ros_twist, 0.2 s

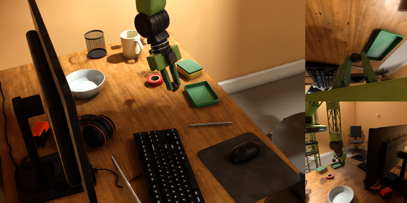R 737 32 63, -13 34 -93, -92 -40 -1, 27. Base. Camera 1199 1257 930, -24 -78 -57, -93 35 -9

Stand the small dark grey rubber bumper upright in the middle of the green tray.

twist: {linear: {x: -0.039, y: -0.009, z: 0.009}, angular: {x: -0.50, y: -0.18, z: 0.37}}
gripper: {position: 0.017}
cmd_vel: {linear: {x: 0.000, y: 0.000}, angular: {z: 0.00}}
